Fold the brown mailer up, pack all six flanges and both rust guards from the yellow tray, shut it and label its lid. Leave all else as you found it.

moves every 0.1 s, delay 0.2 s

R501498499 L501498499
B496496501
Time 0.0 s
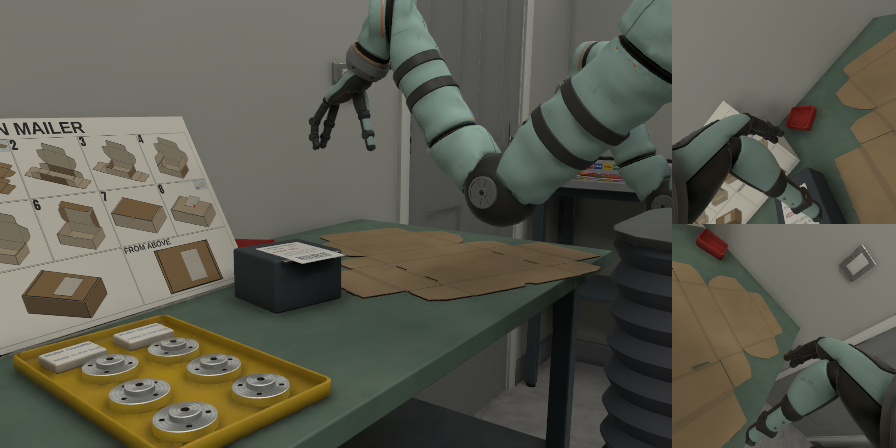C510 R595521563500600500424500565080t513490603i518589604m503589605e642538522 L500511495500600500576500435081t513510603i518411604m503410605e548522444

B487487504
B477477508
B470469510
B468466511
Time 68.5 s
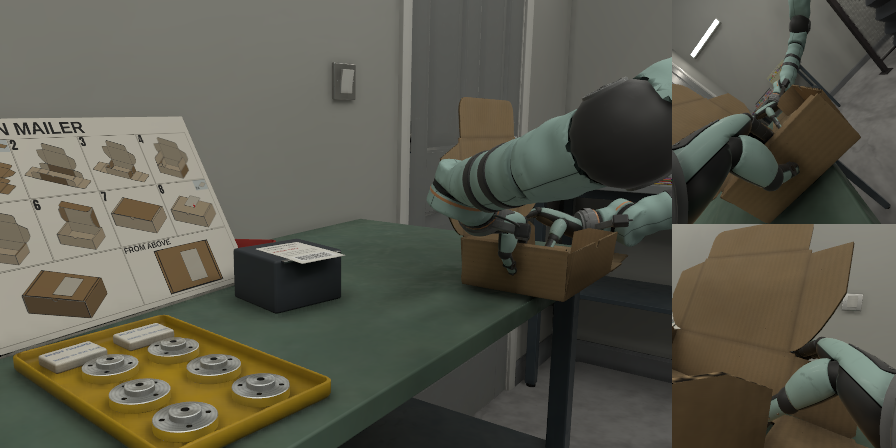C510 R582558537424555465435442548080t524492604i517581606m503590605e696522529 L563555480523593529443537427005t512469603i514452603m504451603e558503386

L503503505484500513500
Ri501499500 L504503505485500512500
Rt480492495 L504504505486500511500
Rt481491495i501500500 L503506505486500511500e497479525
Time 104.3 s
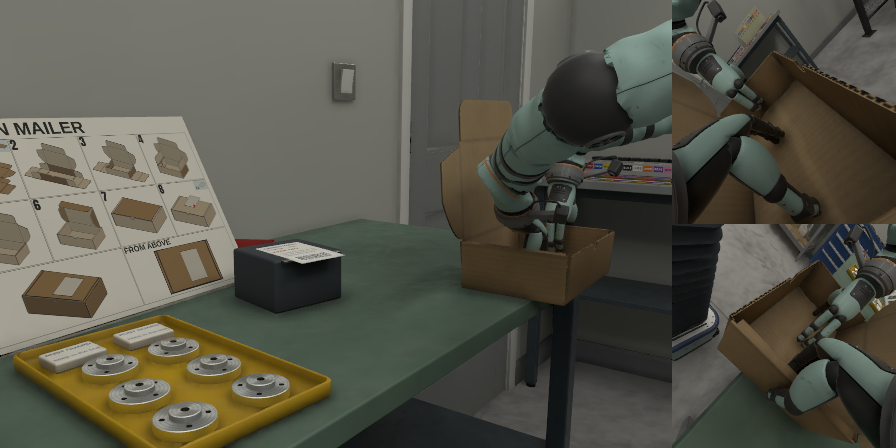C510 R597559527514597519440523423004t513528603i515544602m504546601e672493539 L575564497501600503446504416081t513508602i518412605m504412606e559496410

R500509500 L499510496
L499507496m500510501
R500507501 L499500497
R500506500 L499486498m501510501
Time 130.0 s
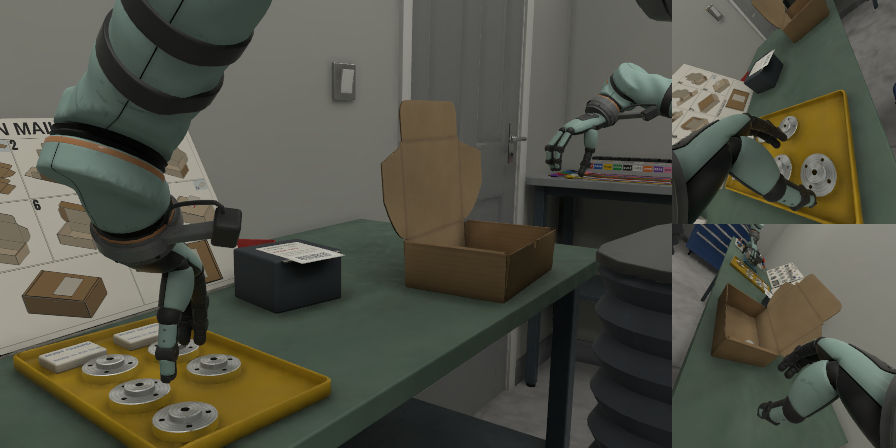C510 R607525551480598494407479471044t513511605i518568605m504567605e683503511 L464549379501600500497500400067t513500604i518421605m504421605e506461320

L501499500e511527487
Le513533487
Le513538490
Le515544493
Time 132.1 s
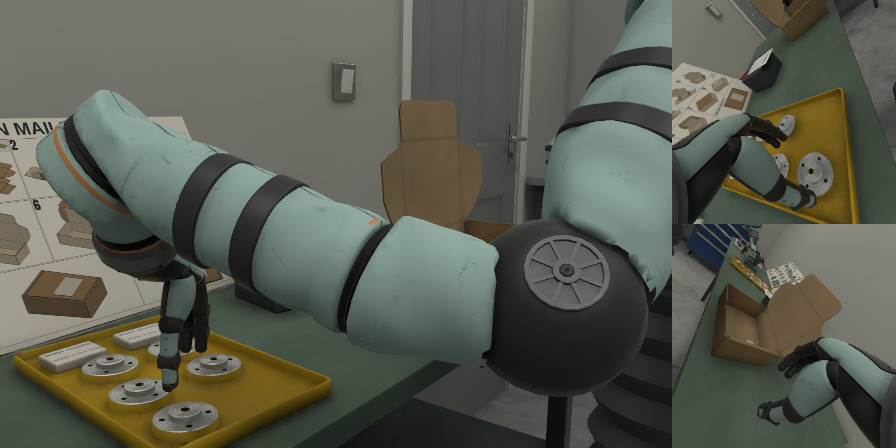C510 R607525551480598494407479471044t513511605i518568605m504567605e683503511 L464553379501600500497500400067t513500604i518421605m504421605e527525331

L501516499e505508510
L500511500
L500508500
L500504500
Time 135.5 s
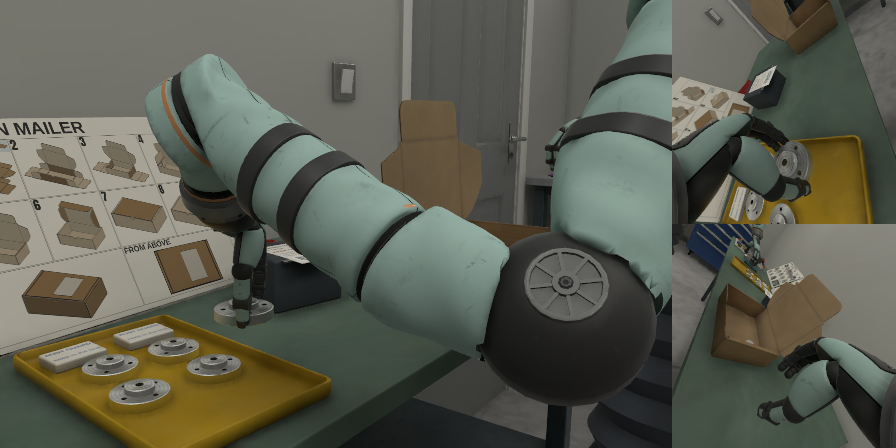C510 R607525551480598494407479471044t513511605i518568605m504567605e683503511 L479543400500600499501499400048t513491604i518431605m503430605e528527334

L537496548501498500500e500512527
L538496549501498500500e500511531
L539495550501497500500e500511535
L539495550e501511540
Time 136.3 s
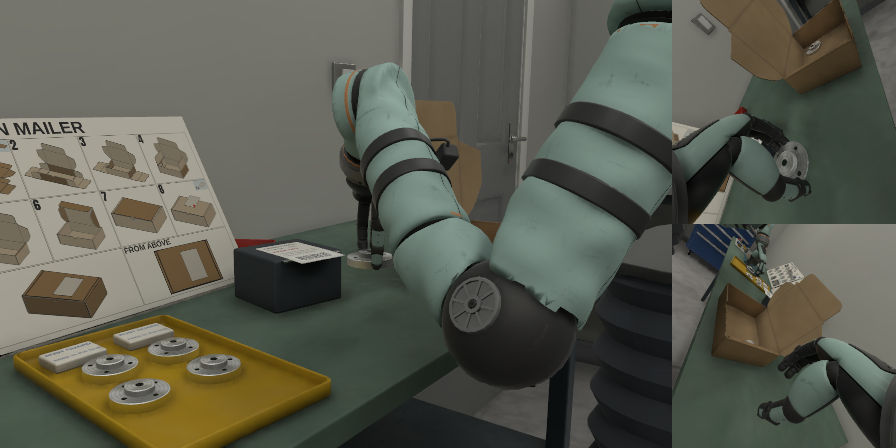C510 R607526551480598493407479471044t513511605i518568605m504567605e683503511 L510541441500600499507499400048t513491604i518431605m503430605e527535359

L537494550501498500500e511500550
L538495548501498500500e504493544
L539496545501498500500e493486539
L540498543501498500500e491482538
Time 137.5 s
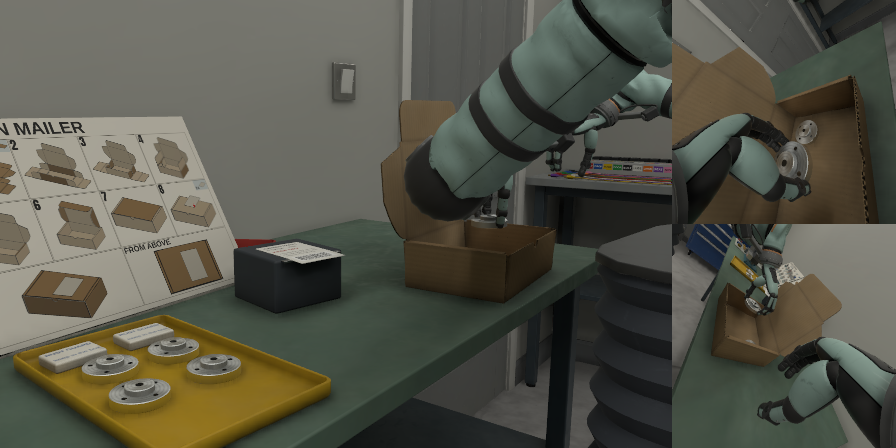C510 R607526552480598493407479471044t513511605i518568605m504567605e683503511 L561541503500600499518499402048t513491604i518431605m503430605e528514418

L512531513e506480516
L503535505e502487509
L499532501e502491506
L498524499e502492506
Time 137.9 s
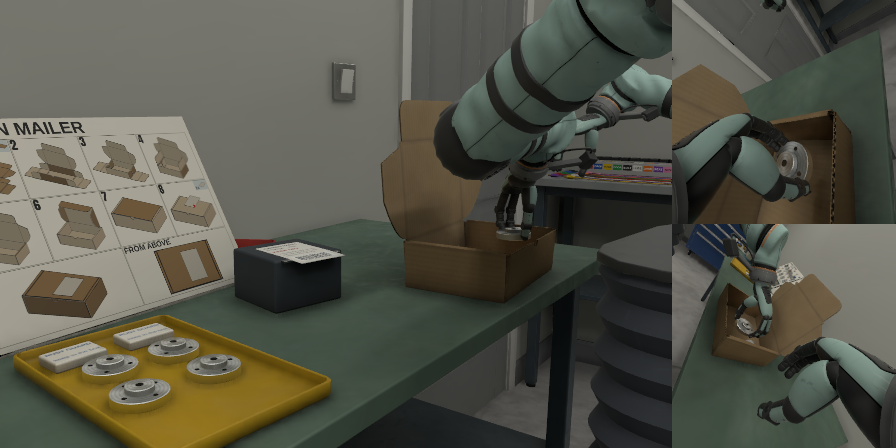C510 R607526552480598493407479471044t513511605i518568605m504567605e683503511 L573553515500600499519499402047t513490604i518431605m503430605e536504430

L498515499e502492505
L499507499e502493505
L499502499e501495504
Le501497503
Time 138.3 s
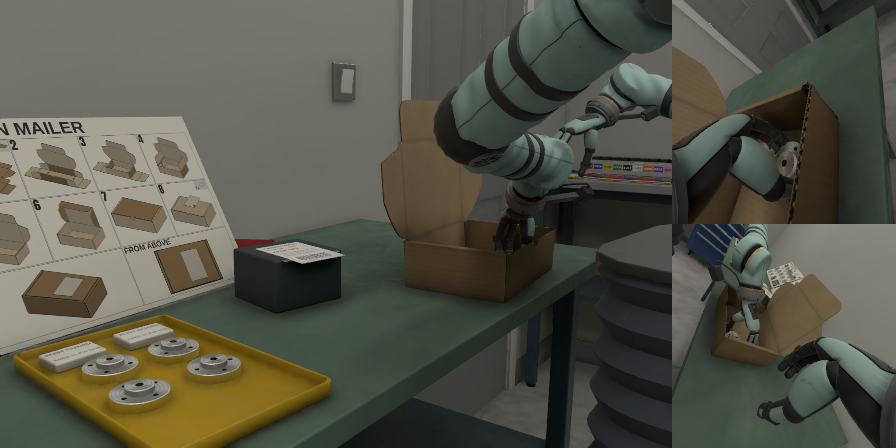C510 R607525551480598493407479471044t513511605i518568605m504567605e683503511 L573562516500600500519500402047t513490604i518431605m503430605e536502432

hold
L500499499
L500499499
Lt501473494i500517497m500511498
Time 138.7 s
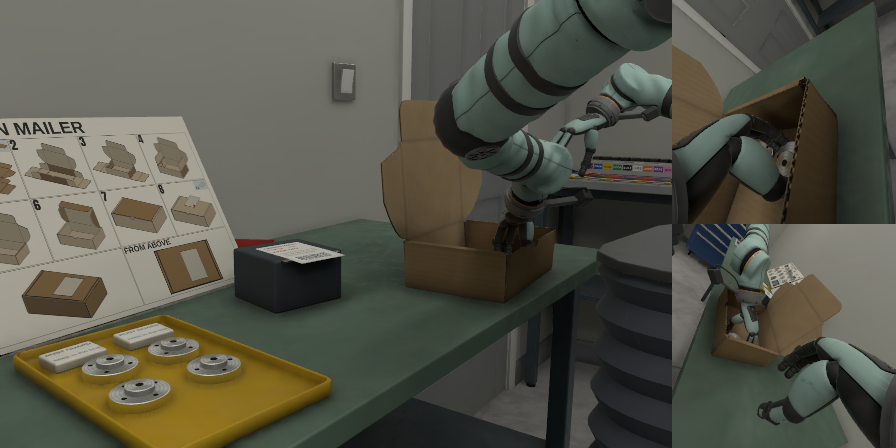C510 R607525551480598493407479471044t513511605i518568605m504567605e683503511 L572563516500600500519500402048t513491604i518431605m503430605e536500433

Lt500491500i500506500m500504500
Lt500501500i500499500m500499500
Lt500501500i499498500
Lt500501500i500498500m500498500
Lt500501500i500498500m500497500
Lt500505499i500494500m500494500
Lt500510499i500490500m500487500
Lt500507500m501487500
Li500497500m501488500
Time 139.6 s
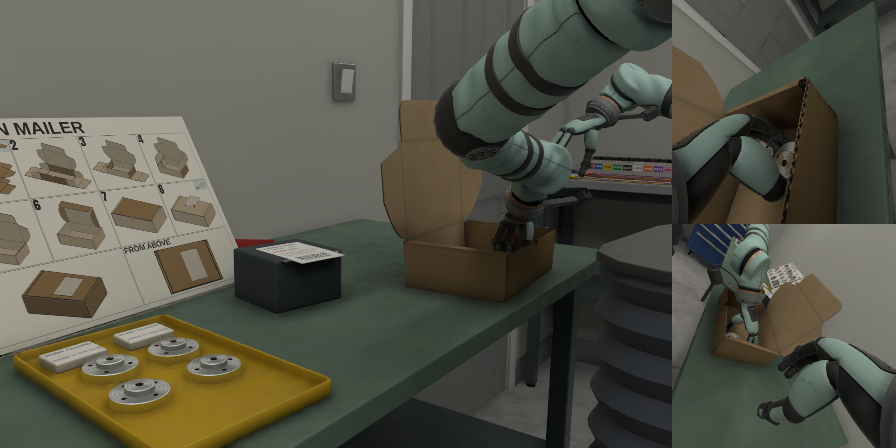C510 R607525551480598493407479471044t513511605i518568605m504567605e683503511 L572563516500600500519500402058t512496604i518426605m503425605e536500433

Lt500500501
L500495499t500499500
L500488498i500501500m500499500e497490504
L500474498m499505500e491482505
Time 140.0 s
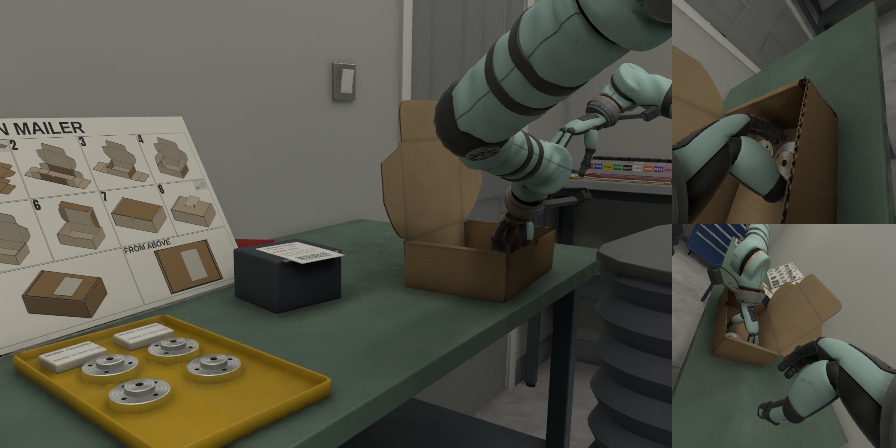C510 R607526551480598493407479471044t513511605i518568605m504567605e683503511 L572563516500600500519500402073t512502604i518420605m504413605e536500433

L498460497500499500500t500499500m499508500
L492456492m500508500
L484459483m500505500
L471473469
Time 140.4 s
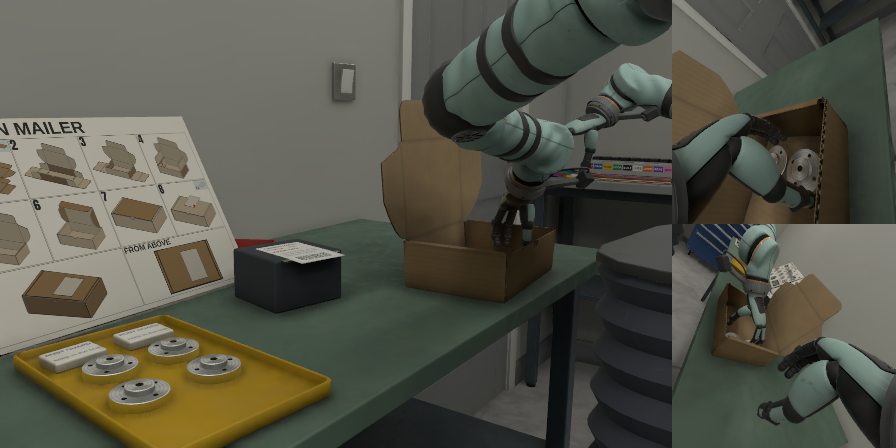C510 R607526552480598493407479471044t513511605i518568605m504567605e683503511 L572551515500600500520500402069t512501604i518421605m503417605e529492433

L460486456e452492467
L455493451e451493459
L454495450e455494454
L455495449e460493450
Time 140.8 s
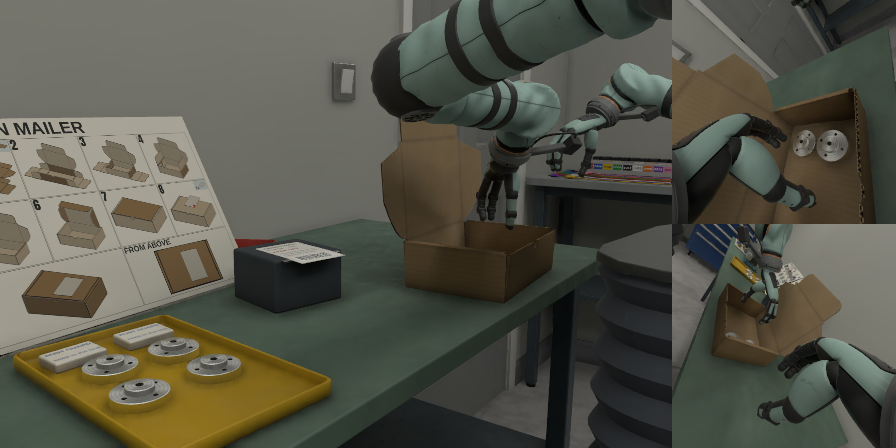C510 R607526552480598493407479471044t513511605i518568605m504567605e683503511 L560541503500600501520501402067t512500604i518421605m503421605e515489425

L456495449e464491446
L456496449e470489443
L455497449e475488439
L455498448e481485437
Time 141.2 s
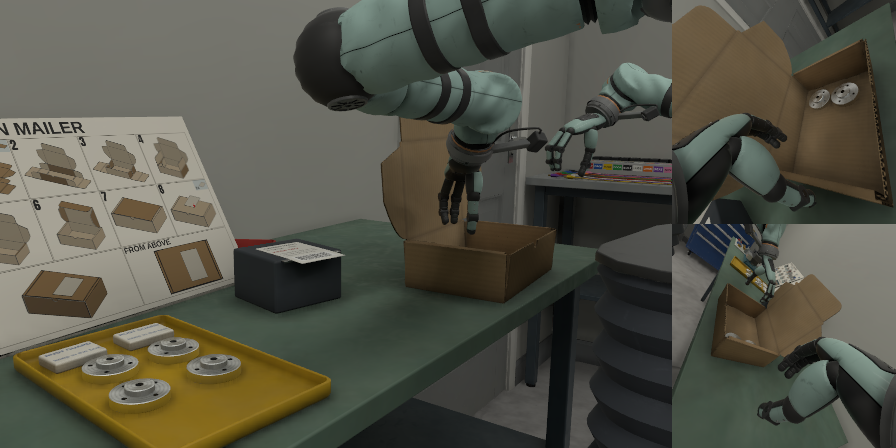C510 R607525551480598493407479471044t513511605i518568605m504567605e683503511 L541539482500600501520501402067t512500604i518421605m503421605e497486402

L454501448e487483435
L454500449e493480435
L455499450e500477439
L456499450e505472441
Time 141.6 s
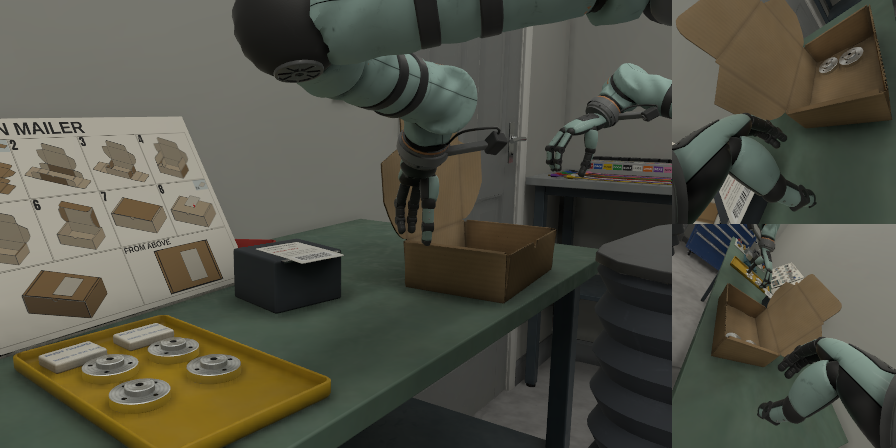C510 R607525551480598493407479471044t513511605i518568605m504567605e683503511 L519539457500600500520500402067t512500604i518421605m503421605e488477367

L455499449
L455501449
L454501450
L453504452
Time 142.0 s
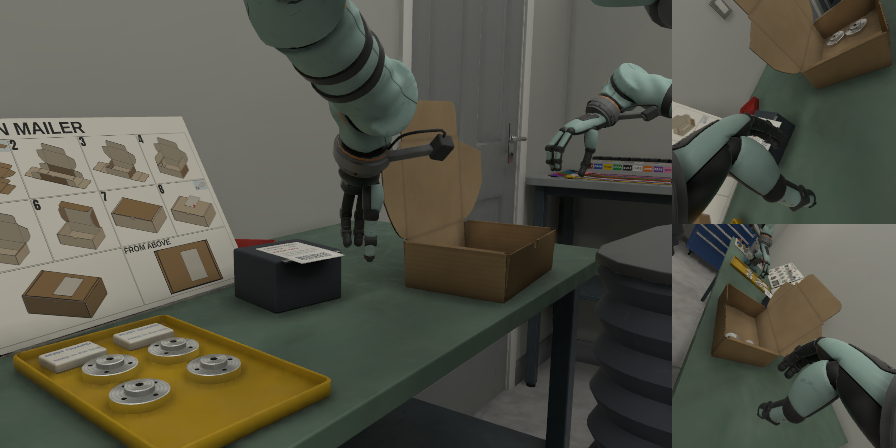C510 R607525551480598493407479471044t513511605i518568605m504567605e683503511 L500539435500600500520500402067t512500604i518421605m503421605e492465342

L453507455
L452514463
L453519471
L465516481
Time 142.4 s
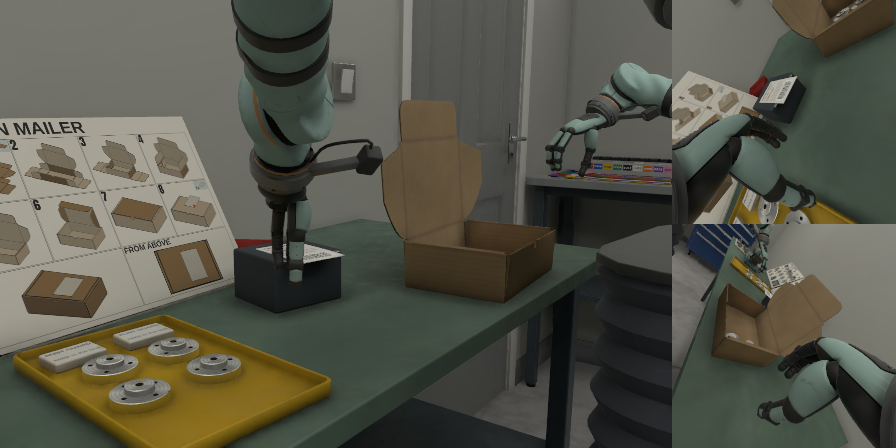C510 R607525551480598494407479471044t513511605i518568605m504567605e683503511 L479542415500600500520500402067t512500604i518421605m503421605e498458333

L480510488
L492504493
hold
hold
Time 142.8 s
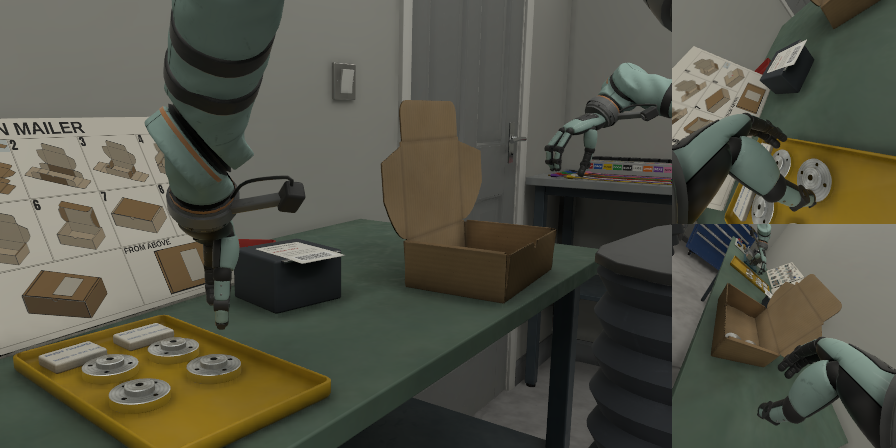C510 R607525551480598493407479471044t513511605i518568605m504567605e683503511 L466548408501600500520500402067t512500604i518421605m503421605e497461333

hold
hold
Le500507498
Le502513492
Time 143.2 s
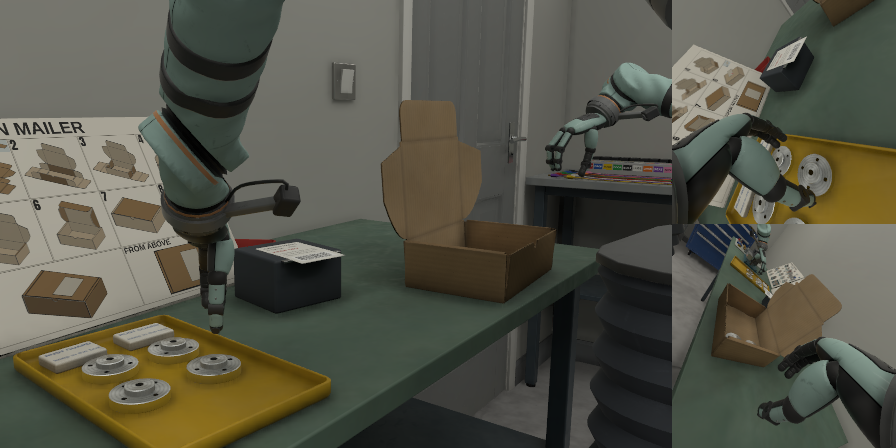C510 R607525551480598494407479471044t513511605i518568605m504567605e683503511 L466549407500600500520500402067t512500604i518421605m503421605e497462333

Re499501500 L501499499e504517491
Le505519491
Le506521490
L501499500e507525490
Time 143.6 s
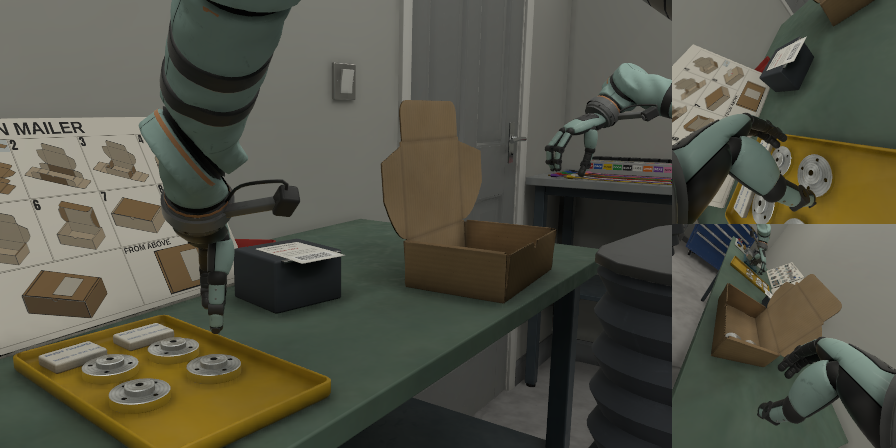C510 R607525551480598493407479471044t513511605i518568605m504567605e683504511 L466549407500600500520500402067t512500604i518421605m503421605e498466330

Le508528491
Le510532491
Le512538493
Le514543496
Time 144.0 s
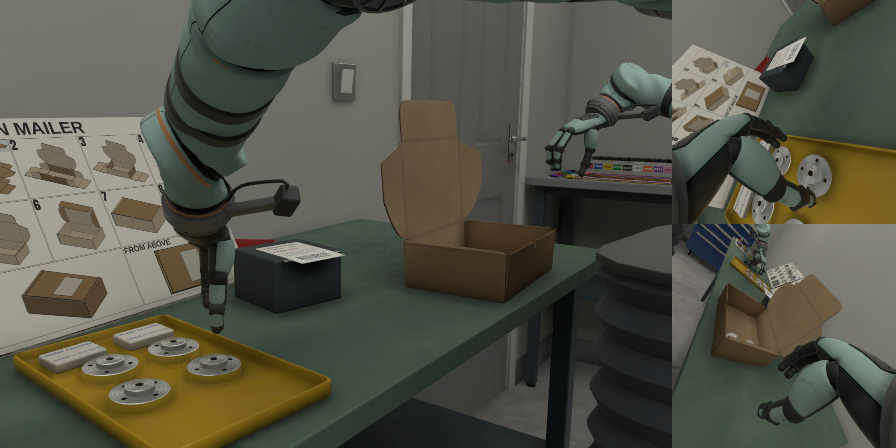C510 R607525551480598493407479471044t513511605i518568605m504567605e683504511 L466549407500600500520500402067t512500604i518421605m503421605e503480325

Le516547500
Le518549506
Le519550512
Le520550519
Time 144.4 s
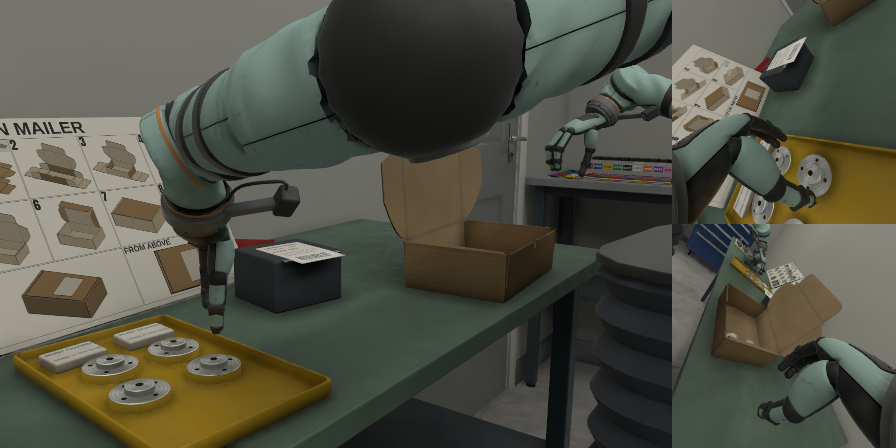C510 R607525551480598493407479471044t513511605i518568605m504567605e683504511 L466549407500600500520500402067t512500604i518421605m503421605e510500324

Le521548526
L500497501e520544533
L501498501e516533530
Le507516517
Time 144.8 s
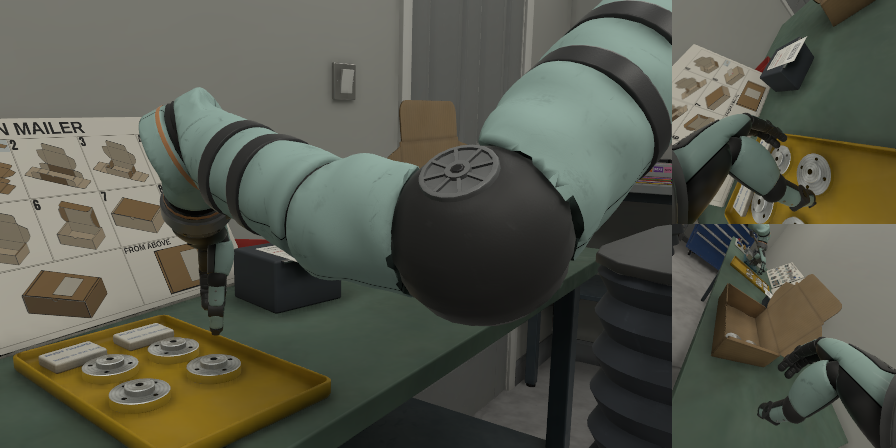C510 R607525551480598494407479471044t513511605i518568605m504567605e683503511 L466549407501600500520500402067t512500604i518421605m503421605e517516331

hold
hold
hold
L499506500
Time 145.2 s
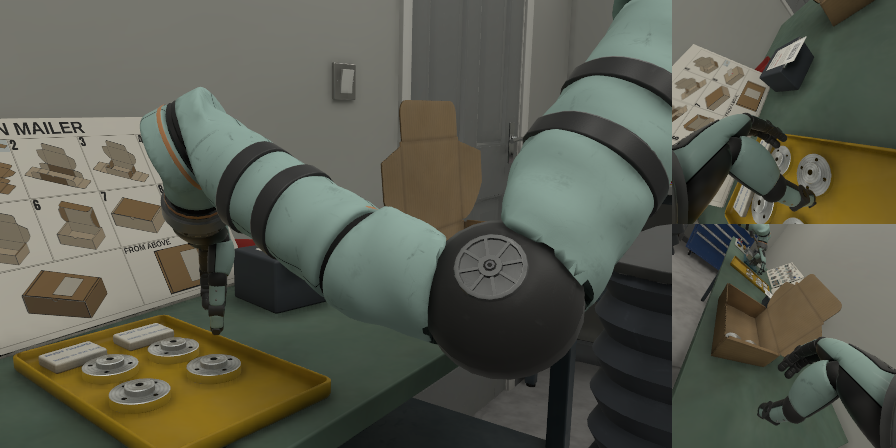C510 R607525551480598493407479471044t513511605i518568605m504567605e683504511 L466549407500600500520500402067t512500604i518421605m503421605e521525339

L498515501
L498521500
L499523500
L500520500
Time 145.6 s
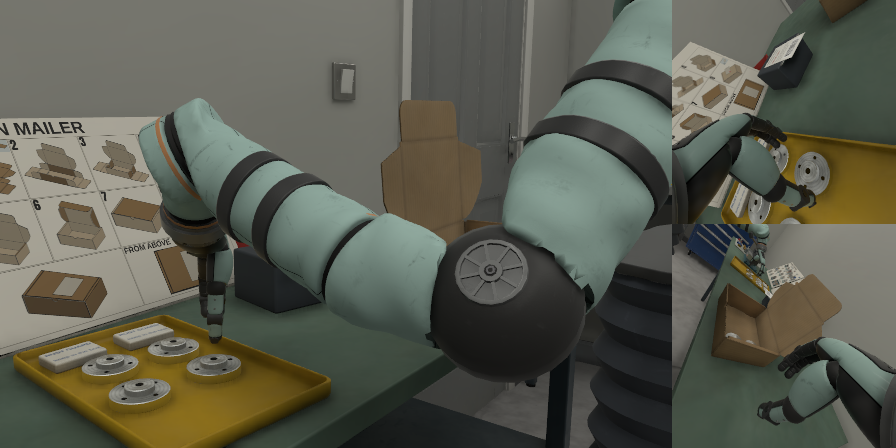C510 R607525551480598494407479471044t513511605i518568605m504567605e683504511 L465554407500600500520500402067t512500604i518421605m503421605e523527341

L501514500
L501509499
L501506498e504504504
hold
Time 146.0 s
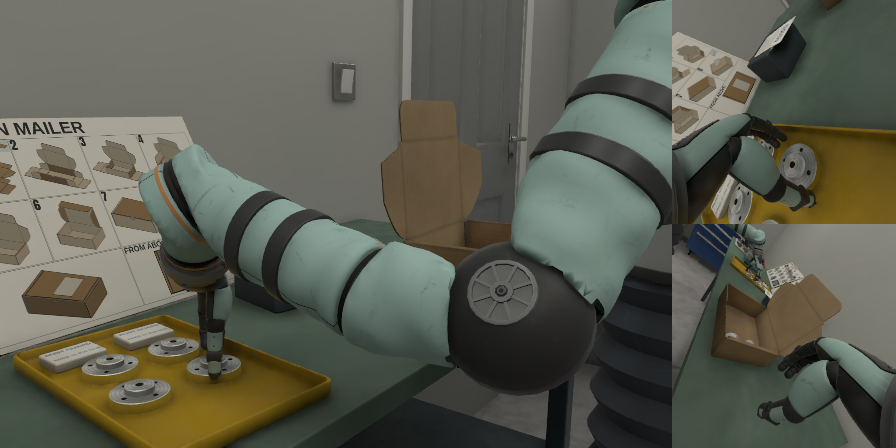C510 R607525551480598494407479471044t513511605i518568605m504567605e683504511 L465561408500600500520500402067t512500604i518421605m503421605e525529342

L500500500
L500499500
hold
Lt500497500i500503500m500503500
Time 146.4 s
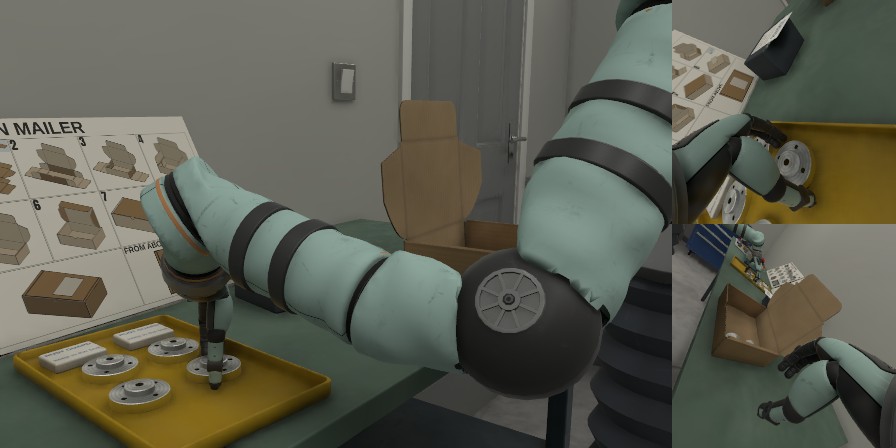C510 R607525551480598493407479471044t513511605i518568605m504567605e683503511 L465563408500600500520500402066t512500604i518422605m503421605e526530343

Lt500491500i500508500m500509500
Lt500488500i500512500m500512500
Lt500488500i500512500m500512500
Lt500502500m500512500
Lt501493500i500504500m500501500
Lt502478497i500510499m500503499
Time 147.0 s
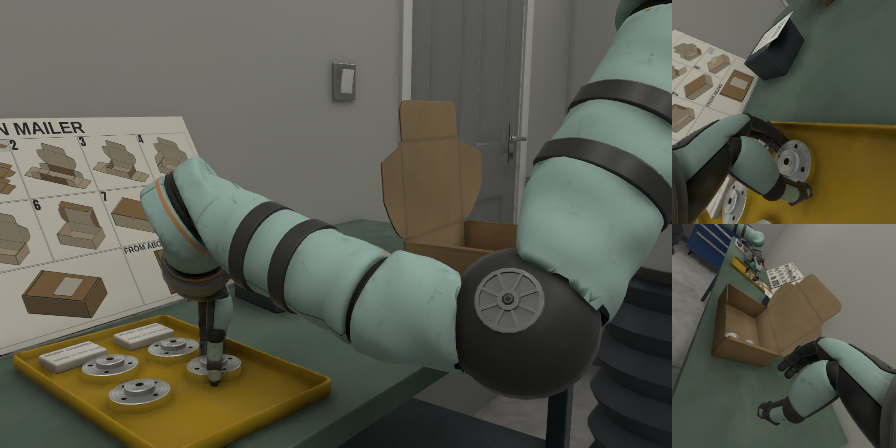C510 R607525551480598493407479471044t513511605i518568605m504567605e683503511 L465563408500600500520500402051t512494605i518431606m503431605e526530343

Lt503463492i499516497m500505498
Lt503463491i499520496m500509498
Lt503464490i499524495m500513497
Lt503465491
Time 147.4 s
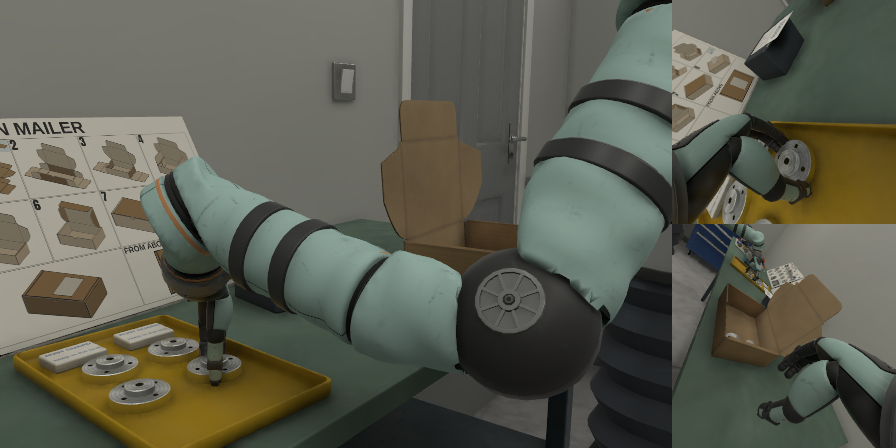C510 R607525551480598494407479471044t513511605i518568605m504567605e683503511 L465563407500600500520500402048t513491604i518430605m503430605e526530343

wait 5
L500499499
hold
hold
L500498499t502464490
L500495499
L500486498
L502475498
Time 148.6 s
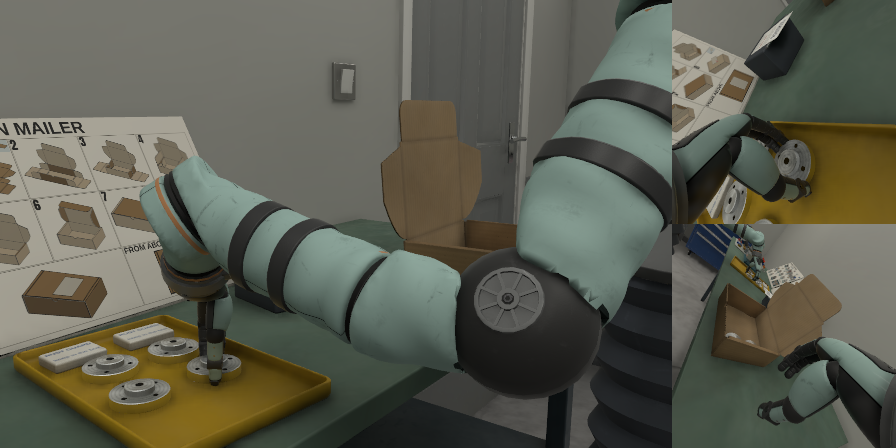C510 R607525551480598493407479471044t513511605i518568605m504567605e683504511 L465563407500600500520500402048t512491604i518430605m503431605e525530343

L508466499
L516459502e493490489
L527463511
L536471521
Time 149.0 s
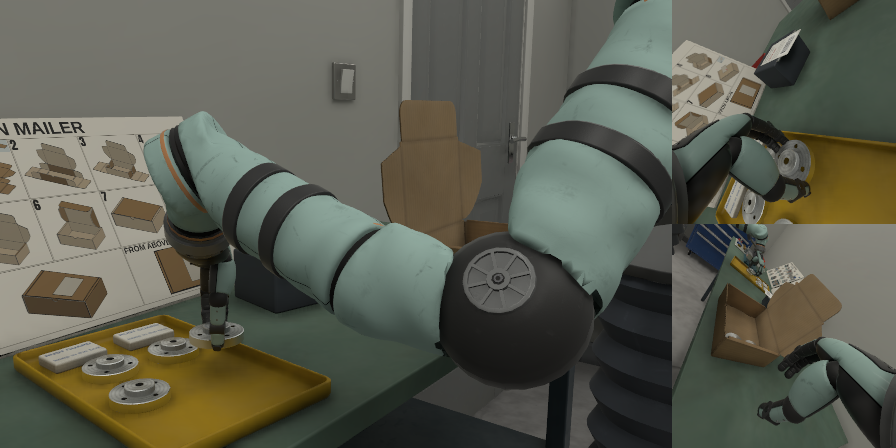C510 R607525551480598494407479471044t513511605i518568605m504567605e683503511 L467552407500600500520500402048t512491604i518430605m503431605e523527340

L543479529e499501504
L547485534e500506512
L547490538e498508520
L545493541e497509527
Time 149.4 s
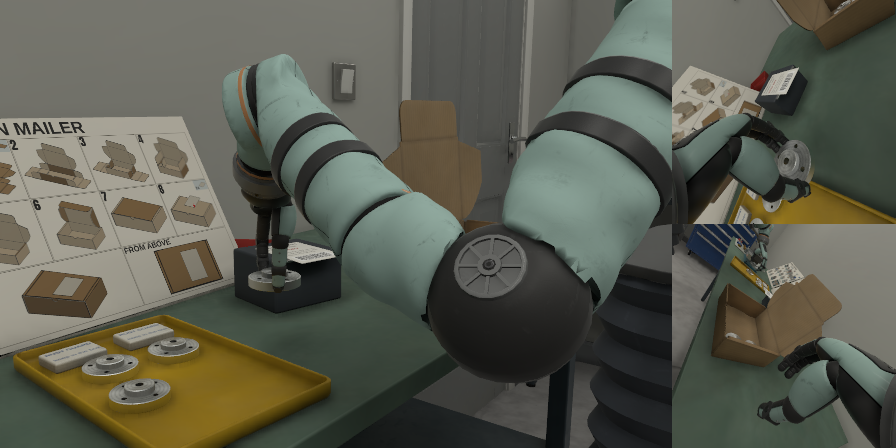C510 R607525551480598494407479471044t513511605i518568605m504567605e683503511 L483541418499600499520499402048t512491604i518430605m503431605e522525338

L543495544e497510534
L541496545e498510540
L540497546e501510544
L540497546e504508546
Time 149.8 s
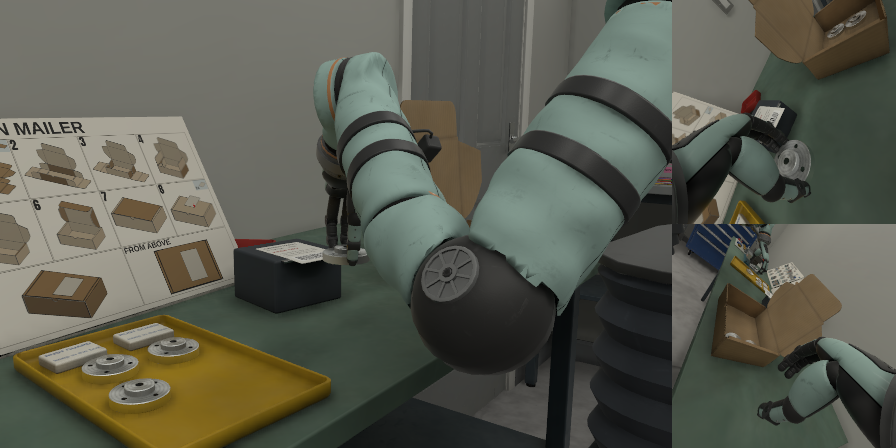C510 R607525551480598494407479471044t513511605i518568605m504567605e683503511 L502539436500600499520499402048t512491604i518430605m503431605e521529349

L540497546e508507548
L541498546e512506549
L539498547e514503549
L536498549
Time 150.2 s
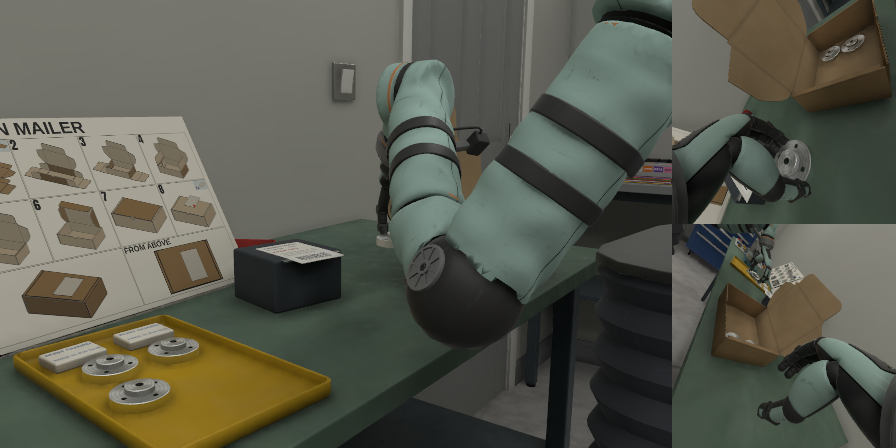C510 R607526551480598494407479471044t513511605i518568605m504567605e683503511 L519539457500600499520499402048t512491604i518430605m503431605e522533370

L532499552e509491548
L530501553e499481546
L530501553e488471545
L529500551e485463545
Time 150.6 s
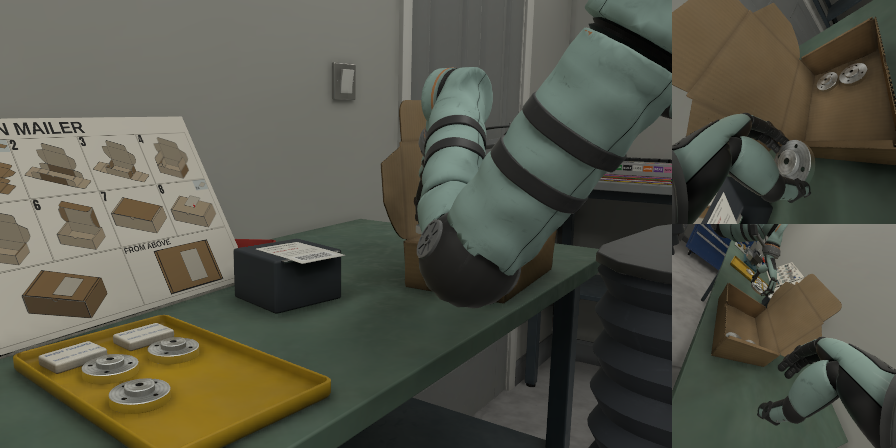C510 R607526552480598494407479471044t513511605i518568605m504567605e683503511 L536540483500600499520499402048t512491604i518430605m503431605e527529397

L527503549e490460544
L524507544e503468539
L516519532e512486525
L510531519e515500511
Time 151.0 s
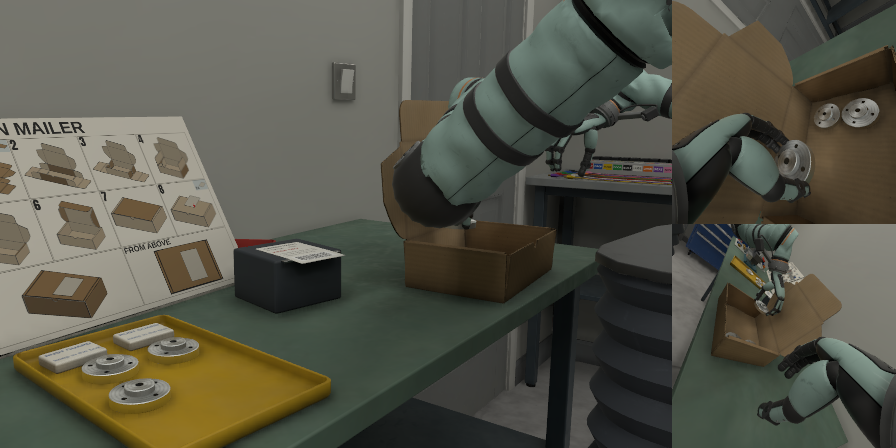C510 R607526552480598494407479471044t513511605i518568605m504567605e683503511 L547542503499600499520499402048t512491604i518430605m503431605e523516412

L505536508
L501535501
L499527498
L499517498
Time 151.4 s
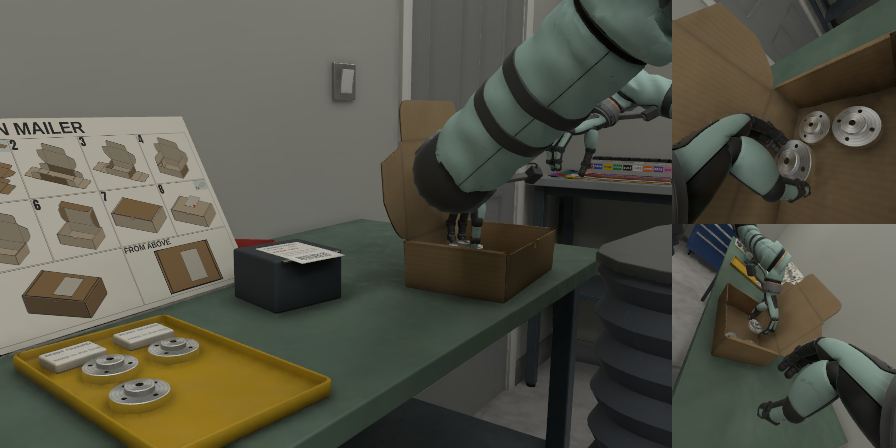C510 R607525552480598493407479471044t513511605i518568605m504567605e683503511 L551556511500600499520499402048t512491604i518430605m503431605e529514419

L499509498
L500504498
hold
hold
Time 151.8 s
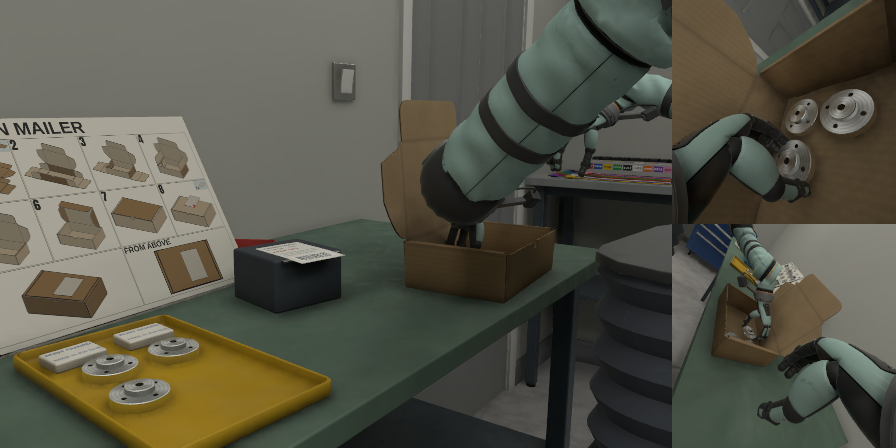C510 R607526552480598493407479471044t513511605i518568605m504567605e683504511 L551563511500600500520500402048t512491604i518430605m503431605e531517418

hold
Lt501481498i499513499m501507499
Lt499500500i500501500m500501500
Lt500501500i500499500m500499500
Lt500501500i500498500m500498500
Lt500501500i500498500m500498500
Lt500502500i500497500m500497500
Lt501508499i500492500m500491500
Lt501508500i500491500m501487500
Lt501505500i500495500m501487500
